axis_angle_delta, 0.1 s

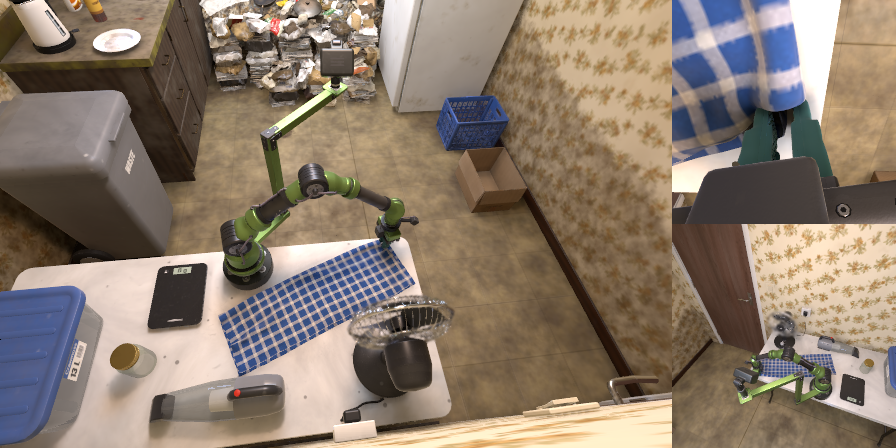R 320 390 756, 0 0 -100, -85 53 0, 16. Camera 534 -223 1819, -32 44 -84, 78 62 3

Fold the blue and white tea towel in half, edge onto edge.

position: -0.1 0.1 0.0; rotation: 0.89 -0.46 -0.04 0.1; gripper: 0.8
